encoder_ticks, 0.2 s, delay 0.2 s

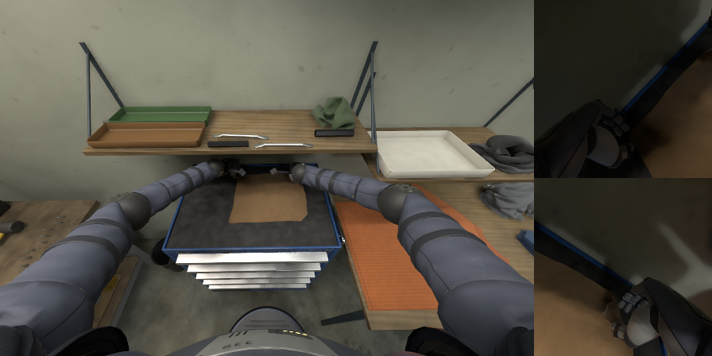R joints 64 19 -94 60 24 -47 80, 702 -125 995, 15 -2 -99, 98 -10 15, 25, tips 15 27 124, 21 66 125, 4 67 125, -13 67 122, -27 68 109. L joints 59 21 -81 50 43 -26 35, 731 150 995, 17 -4 -98, -95 24 -18, 20, tips 15 -29 124, 21 -64 125, 4 -64 125, -12 -65 122, -28 -67 109. Torso joints 940. Base. Head 0 49. Camera 129 0 1649, 66 0 -75, 0 -100 0
2773,2262,980,2728,2322,1513,2953,25,15,27,124,21,66,125,4,67,125,-13,67,122,-27,68,109,2722,2290,1128,2614,2535,1751,2443,20,15,-29,124,21,-64,125,4,-64,125,-12,-65,122,-28,-67,109,940,0,0,2048,2049,2601

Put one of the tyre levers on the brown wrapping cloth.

2770,2279,981,2762,2278,1509,2982,24,15,27,124,21,66,125,4,66,125,-13,67,122,-27,68,109,2706,2310,1151,2655,2460,1753,2496,20,15,-29,124,21,-64,125,4,-64,125,-13,-65,122,-28,-66,110,940,0,0,2048,2049,2601
